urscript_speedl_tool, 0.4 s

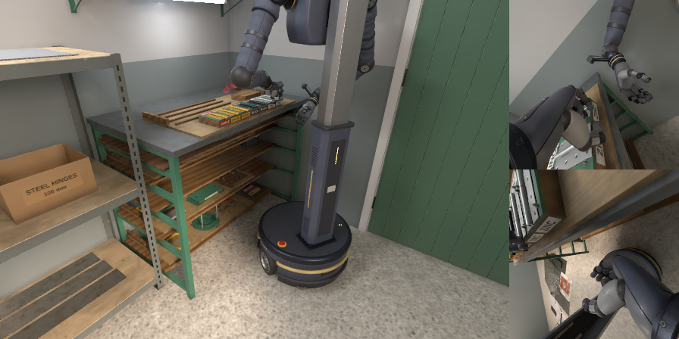R 270 485 1595, -29 11 -95, -55 79 26, 45, tips 15 17 124, 21 77 125, 4 77 125, -12 78 122, -27 80 109. L 135 404 1612, 15 94 31, -56 34 -76, 14, tips 19 -27 106, 17 -67 107, 7 -44 74, -10 -40 66, -21 -39 60. Base. Camera 1314, 1 46 89, 100 -1 0

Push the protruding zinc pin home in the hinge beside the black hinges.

speedl(in_tool([0.000, 0.000, 0.000, 0.00, 0.00, 0.00]), a=5) # right
rq_move(135) # right
set_thumb([0.000, 0.000, 0.000]) # right
set_index([0.000, 0.000, 0.000]) # right
set_middle([0.000, 0.000, 0.000]) # right
set_ring([0.000, 0.000, 0.000]) # right
set_little([0.000, 0.000, 0.000]) # right
speedl(in_tool([0.021, -0.014, -0.039, -0.01, -0.01, 0.02]), a=5) # left
rq_move(218) # left
set_thumb([-0.007, -0.001, -0.001]) # left
set_index([0.000, 0.000, 0.000]) # left
set_middle([0.000, 0.000, 0.000]) # left
set_ring([0.000, 0.000, 0.000]) # left
set_little([0.000, 0.000, 0.000]) # left
set_base([0.000, 0.000, 0.000])
